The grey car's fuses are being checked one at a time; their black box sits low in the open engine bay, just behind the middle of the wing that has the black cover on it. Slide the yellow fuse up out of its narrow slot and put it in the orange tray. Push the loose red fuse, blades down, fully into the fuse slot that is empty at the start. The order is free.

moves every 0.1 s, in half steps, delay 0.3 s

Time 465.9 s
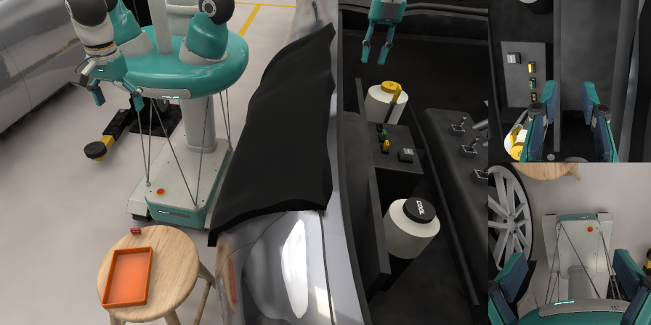C543 R423600407500600500402500521096e389500455 L589580435494597476402500522030e528495475

L579564514491500502500
L571568511492498500500
L560566508
L546562507
L536554504
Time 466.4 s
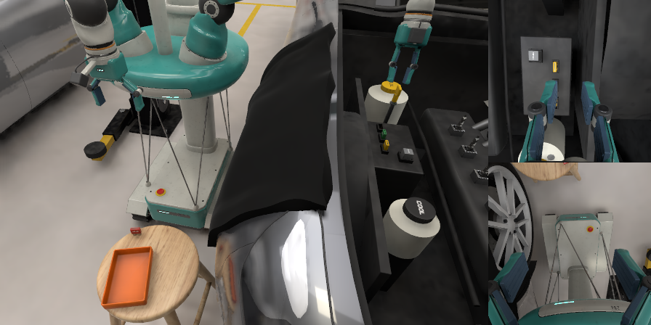C543 R423600407500600500402500521096e389500455 L613596438492594468402499522030e549517473

L528544504
L516528504
R500496502 L506510501498500500500
hold
hold
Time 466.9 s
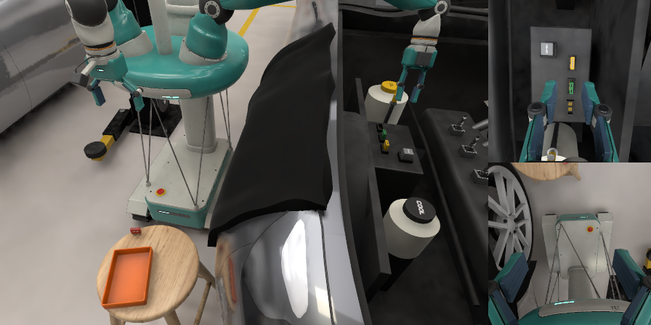C543 R423600407500600500402500521096e389500455 L623611440492594467402499521030e559538474

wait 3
L500494500
hold
L500494500
hold
hold
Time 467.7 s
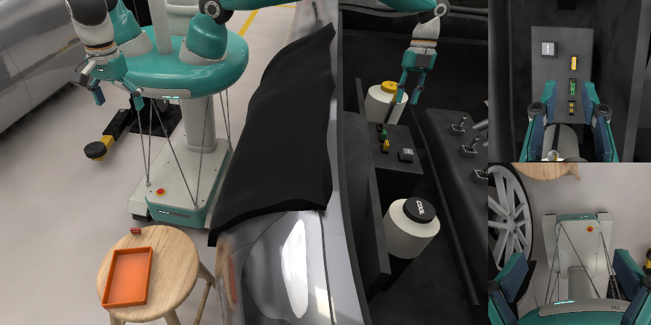C543 R423600407500600500402500521096e389500455 L624612440493594466402500521030e560540474

R500498500 L500498500
R500508500e500512500 L500508500e500512500
R500526500e500528500 L500526500e500528500
R500540500e500540498 L500540500e500540500
R500546500e501544496 L500546500e500544498
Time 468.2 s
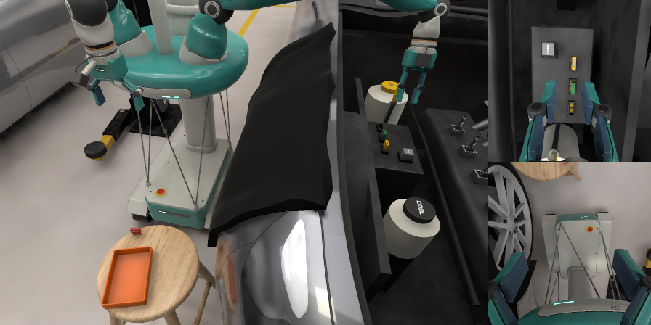C543 R423600407500600500402500521096e389500455 L624612440493594466402500521030e560540474

R500544502e500544498 L500546500e500544498
R500540502e500542500 L500540500e500542500
R500530500e499538504 L500530500e498536500
R500514500e499526506 L500514502e498524500
L500500502
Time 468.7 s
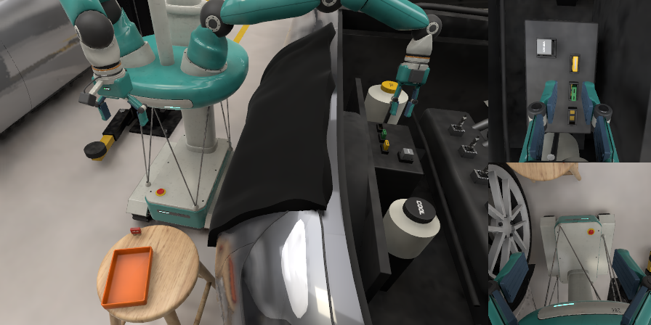C543 R423612407500600500402500521096e389511454 L624624440493594466402500521030e560550474

hold
hold
hold
L491520494
L485542486
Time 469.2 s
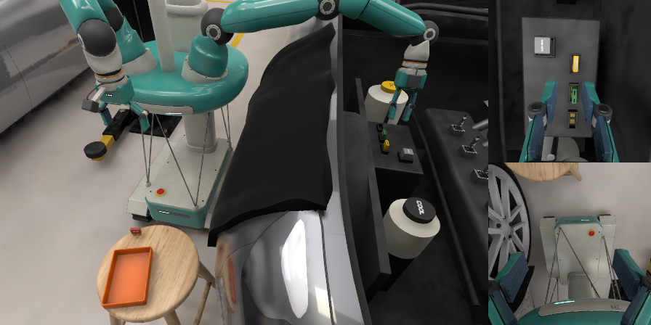C543 R423615407500600500402500521096e389516455 L624627440493594466402500521030e560556474

L484554482
L488556483
L491550486
L495544486
L497532487
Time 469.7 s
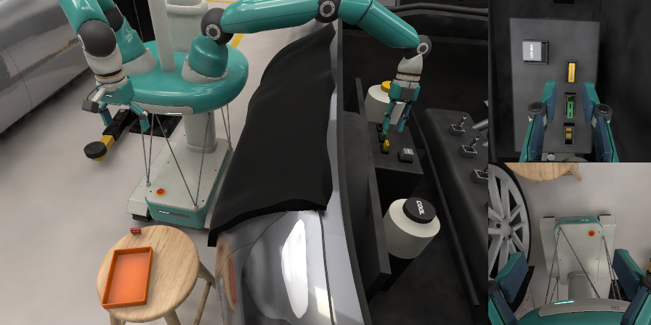C543 R423616407500600500402500521096e389516455 L621637437492594466402500521030e560557472

L498524491
L499512496
hold
hold
L501496502500500500470
